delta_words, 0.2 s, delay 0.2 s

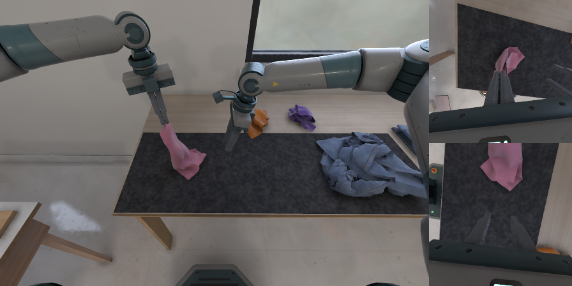R 52 502 441, -19 98 0, 0 0 100, 50. L -168 398 449, 9 99 -8, 94 -6 34, 2. Base. Head 0 49. Camera 630, 0 76 66, 100 0 0

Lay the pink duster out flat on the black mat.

R left 29 down 15 near 2 tipright 5 L left 47 down 37 away 1 tipright 8 close 2 B500500500
